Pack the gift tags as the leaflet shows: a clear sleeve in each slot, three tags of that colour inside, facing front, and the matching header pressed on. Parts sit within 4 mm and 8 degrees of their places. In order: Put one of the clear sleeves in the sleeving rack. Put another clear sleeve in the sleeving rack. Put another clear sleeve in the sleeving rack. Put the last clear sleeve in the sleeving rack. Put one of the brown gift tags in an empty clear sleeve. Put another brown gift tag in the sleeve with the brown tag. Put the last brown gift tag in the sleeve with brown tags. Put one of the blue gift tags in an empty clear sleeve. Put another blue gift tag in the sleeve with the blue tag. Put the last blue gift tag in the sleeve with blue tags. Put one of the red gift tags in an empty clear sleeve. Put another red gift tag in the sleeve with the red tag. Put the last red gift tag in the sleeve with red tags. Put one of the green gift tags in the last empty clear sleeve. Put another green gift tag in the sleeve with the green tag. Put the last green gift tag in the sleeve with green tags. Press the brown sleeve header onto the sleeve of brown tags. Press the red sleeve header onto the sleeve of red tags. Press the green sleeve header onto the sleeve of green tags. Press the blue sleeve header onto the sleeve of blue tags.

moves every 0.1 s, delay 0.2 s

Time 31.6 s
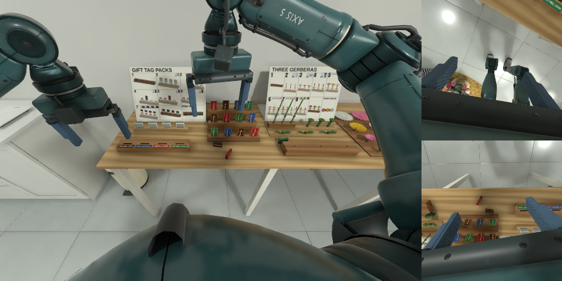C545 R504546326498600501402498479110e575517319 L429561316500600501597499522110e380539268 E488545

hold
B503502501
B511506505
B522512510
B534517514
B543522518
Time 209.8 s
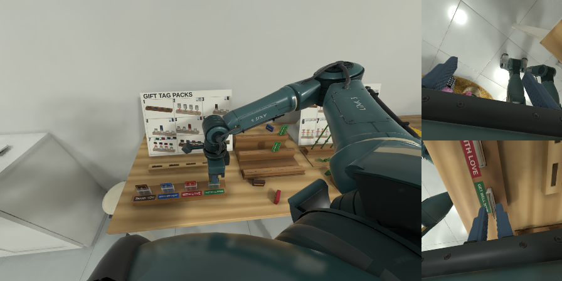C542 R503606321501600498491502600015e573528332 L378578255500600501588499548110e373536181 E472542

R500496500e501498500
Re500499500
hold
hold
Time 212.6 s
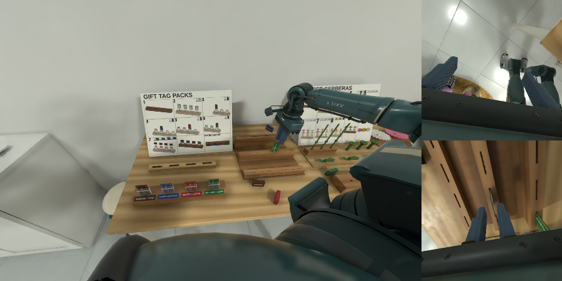C542 R576601365501600502491498600019e614536300 L378578255500600501588499548110e373536181 E472542

R500506500
R500511500
R501513500
R501512500
R501507499
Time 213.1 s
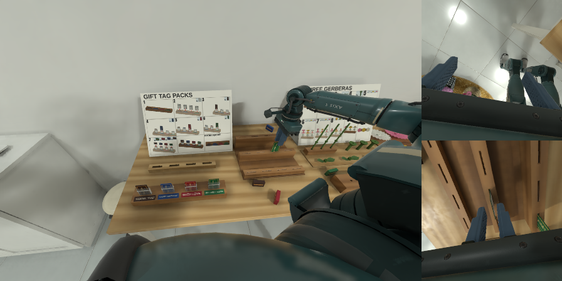C542 R576603365501600502491498600019e614537300 L378578255500600501588499548110e373536181 E472542

hold
R500500500
hold
R500500500500500500481
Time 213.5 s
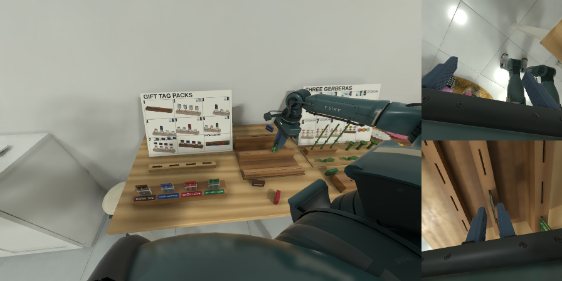C542 R576606365501600502491498600019e614537300 L378578255500600501588499548110e373536181 E472542

hold
hold
hold
hold
hold
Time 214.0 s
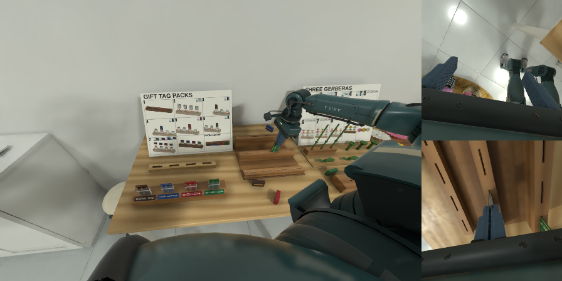C542 R576606365501600502491498600002e614537300 L378578255500600501588499548110e373536181 E472542

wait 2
R500495500
R500490500
R500487500
R500485500
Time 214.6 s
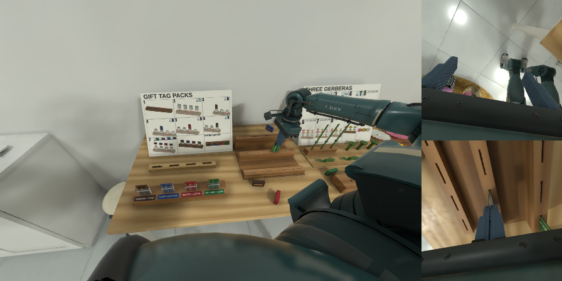C542 R576605365501600502491498600000e614537300 L378578255500600501588499548110e373536181 E472542

R496477498
R493468496
R492463494
R490465492
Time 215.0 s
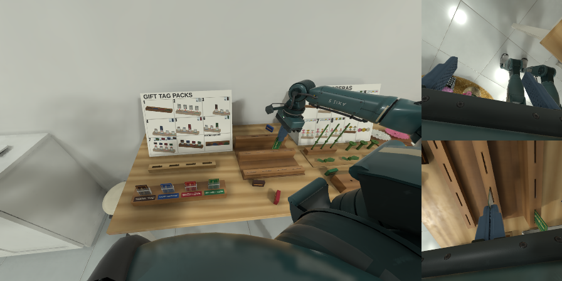C542 R575596364501600502491498600000e614536299 L378578255500600501588499548110e373536181 E472542

R478478485
R466493479
R459500476
R458501476
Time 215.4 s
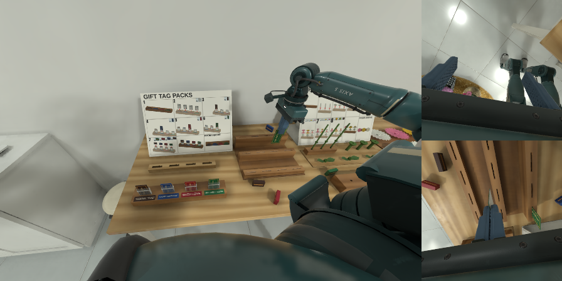C542 R570585360501600502491498600000e614536299 L378578255500600501588499548110e373536181 E472542

R458501476
R459501476
R460500476
R460500476e484490519 Le500501500
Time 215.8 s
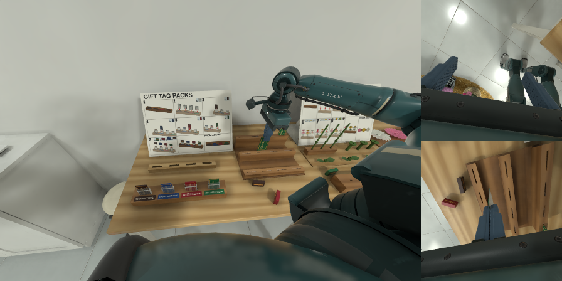C542 R551585349501600502491498600000e612535303 L378578255500600501588499548110e373536181 E472542

R459500475
R459500476
R461502476499500500500
R464503477
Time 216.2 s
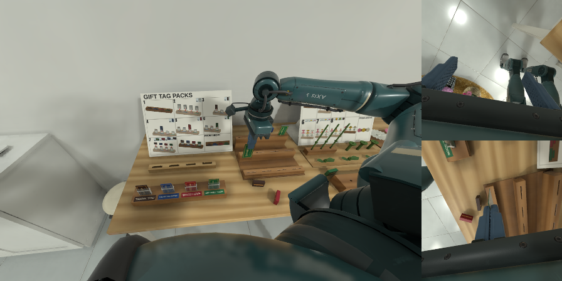C542 R533585339501600502491498600000e605531311 L378578255500600501588500548110e373536181 E472542

R465504477498500500500e472491522
R465504478e470490521
R465503479498500501500
R468504480
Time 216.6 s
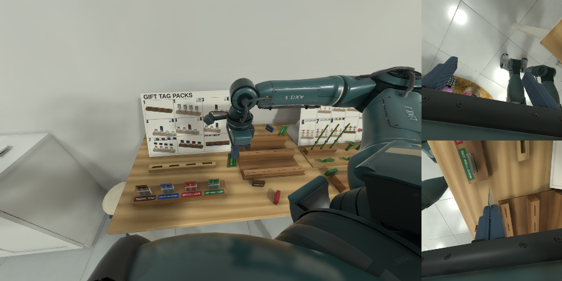C542 R518587329502600500491500600000e594528321 L378578255500600501588500548110e373536181 E472542

R476505485
R485506491
R489505494
R491505495
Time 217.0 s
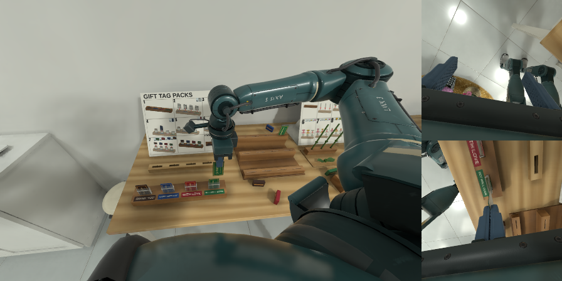C542 R506588322501600499491501600000e581525329 L378577255500600501588499548110e373536181 E472542

R494503497
hold
hold
hold
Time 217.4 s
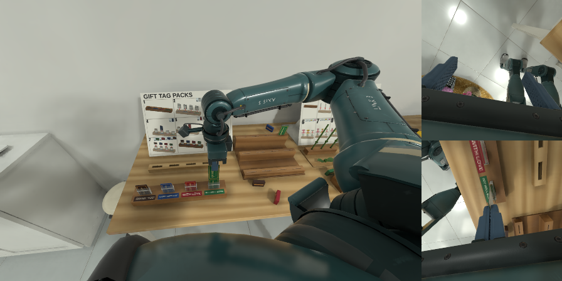C542 R503590320501600499491501600000e577526331 L378578255500600501588499548110e373536181 E472542

R501501500
R502503500
R502506500
R501509500
R500510501
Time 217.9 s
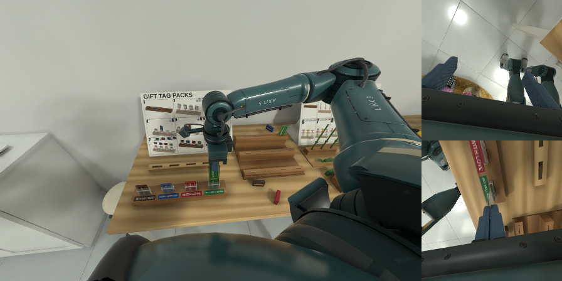C542 R503590320501600499491501600000e577526331 L378578255500600501588499548110e373536181 E472542

R500509501
R500505500
hold
hold
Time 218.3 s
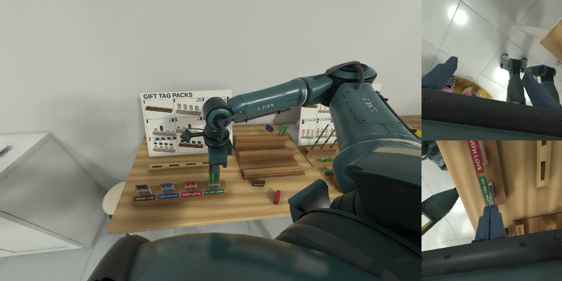C542 R504594320501600499491501600000e577528331 L378578255500600501588499548110e373536181 E472542

R499501500
hold
R499502500
R500502500
R500503500
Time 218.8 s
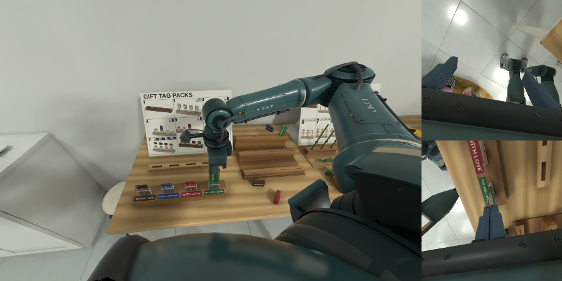C542 R503595320501600499491501600000e577528331 L378578255500600501588499548110e373536181 E472542

R501503501
R500503501
R500503500
hold
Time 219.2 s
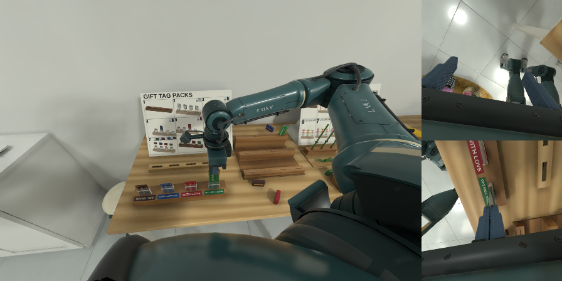C542 R503596320501600499491501600000e576528331 L378578255500600501588499548110e373536181 E472542

hold
hold
R500505500
R500509500
R500511501
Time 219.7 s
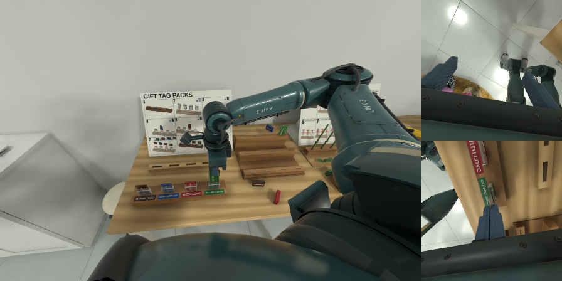C542 R503597320501600499491501600000e576529331 L378578255500600501588499548110e373536181 E472542

R500512501e497501501
R500512500
R500511500
R500511499
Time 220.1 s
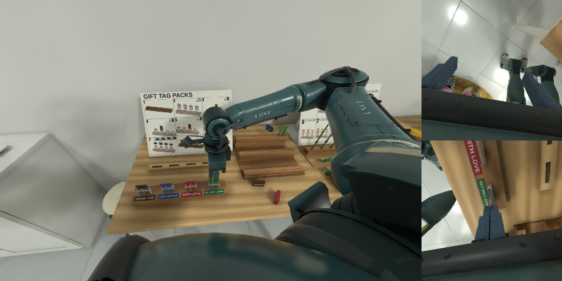C542 R503601320501600499491501600000e576530332 L378577255500600501588499548110e373536181 E472542

R500511499
hold
R500502500
hold
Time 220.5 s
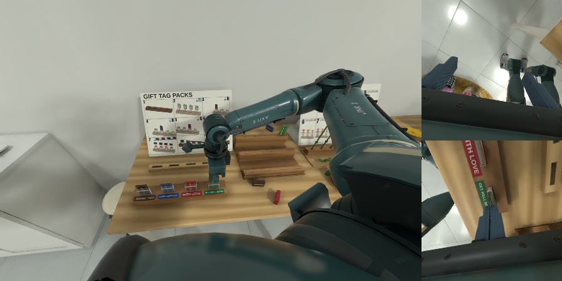C542 R503606320501600499491501600000e575532332 L378577255500600501588499548110e373536181 E472542

hold
R500500500500500500515
hold
hold
hold
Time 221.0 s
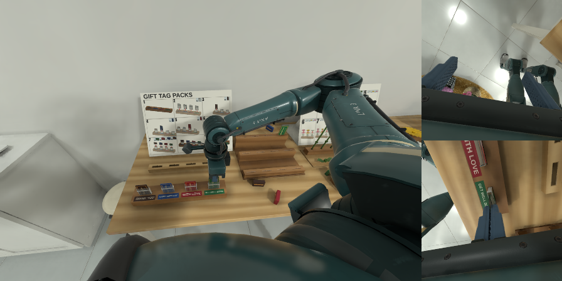C542 R503606320501600499491501600005e575532332 L378577255500600501588499548110e373536181 E472542

hold
hold
hold
hold
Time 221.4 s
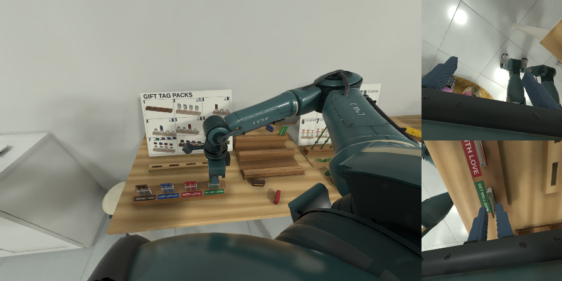C542 R503606320501600499491501600015e575532332 L378577255500600501588499548110e373536181 E472542

R500493500
R500487501
R500490501
hold
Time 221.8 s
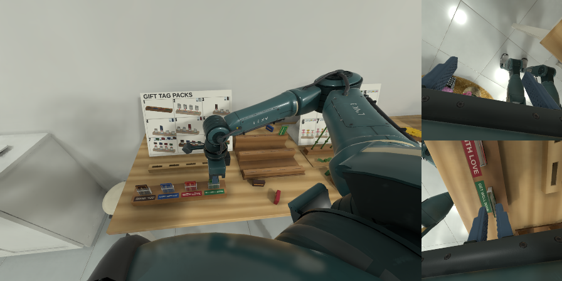C542 R503605320501600499491501600015e575532332 L378577255500600501588499548110e373536181 E472542

R500500500
hold
R502499501500500500504
R511497509
R521495517
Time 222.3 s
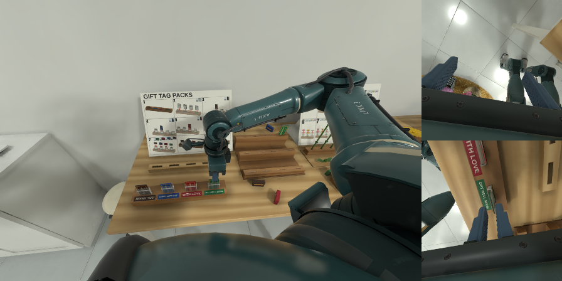C542 R503603320501600499491501600015e575531332 L378577255500600501588499548110e373536181 E472542

R529492524
R533489527501500500500
R535487528
R535487529501500499500
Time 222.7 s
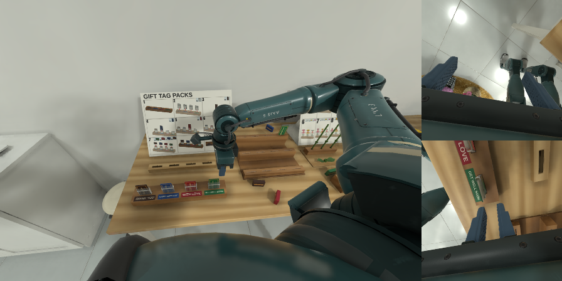C542 R511601327501600499491501600019e584531328 L378577255500600501588499548110e373536181 E472542

R535486529502500499500e526498480
R535488528e524499480
R539493529e524503479
R542499532e521506480
